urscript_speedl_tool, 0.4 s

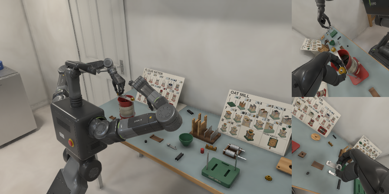R 6 708 1233, 0 100 0, 73 0 69, 15, tips 15 33 124, 24 63 125, 5 62 125, -10 43 56, -22 42 51. L -241 746 1547, 1 100 -1, -68 2 73, 19, tips 16 -29 124, 24 -63 125, 6 -63 125, -10 -43 56, -22 -41 51. Base. Camera 991, -3 46 89, 100 6 0

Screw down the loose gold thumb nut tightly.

speedl(in_tool([0.000, 0.000, 0.000, 0.00, 0.00, 0.00]), a=5) # right
rq_move(254) # right
set_thumb([0.000, 0.000, 0.000]) # right
set_index([0.000, 0.000, 0.000]) # right
set_middle([0.000, 0.000, 0.000]) # right
set_ring([0.000, 0.000, 0.000]) # right
set_little([0.000, 0.000, 0.000]) # right
speedl(in_tool([0.000, 0.002, 0.000, 0.00, 0.00, 0.00]), a=5) # left
rq_move(189) # left
set_thumb([0.004, 0.034, 0.008]) # left
set_index([0.003, -0.024, 0.004]) # left
set_middle([0.000, -0.020, 0.006]) # left
set_ring([0.000, 0.000, 0.000]) # left
set_little([0.000, 0.000, 0.000]) # left
set_base([0.000, 0.000, 0.000])
